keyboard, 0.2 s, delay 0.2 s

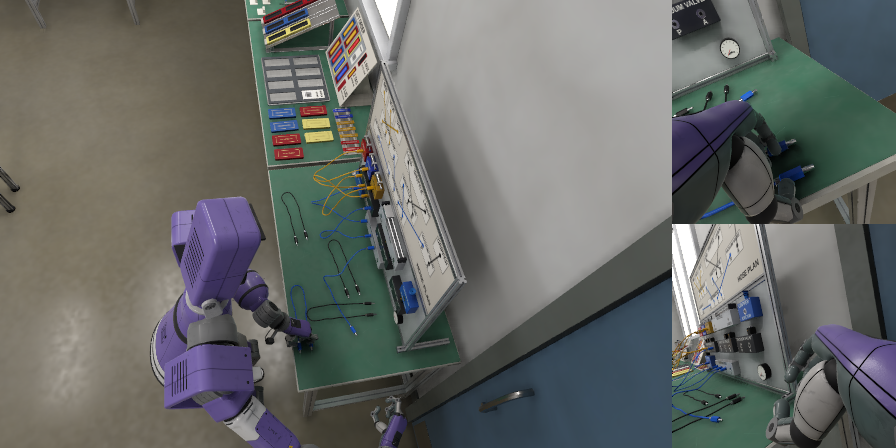R 268 1456 237, -26 50 82, 72 -47 51, 12, tips 18 28 106, 18 66 108, 6 43 74, -10 40 66. L 9 1571 445, 8 96 -26, -99 4 -16, 18, tips 17 -25 106, 17 -72 108, 6 -44 74, -10 -40 66. Base. Camera 1576, 7 85 52, 100 -8 0

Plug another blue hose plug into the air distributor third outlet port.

L> d2 z10 thumb -1 4 0 index 0 -3 0
